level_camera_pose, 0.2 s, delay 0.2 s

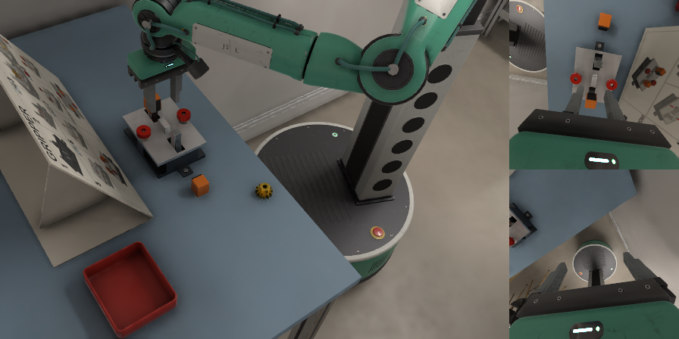R -64 672 1048, 0 100 0, -25 0 97, 110. L -82 758 733, 0 100 0, -81 0 -59, 40. Base. Camera 889, 9 79 61, 99 -12 0
R484668512500600500475500597110 L479690433500600500419500441040 B500500500

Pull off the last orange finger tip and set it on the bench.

L473697442500600500419500441040
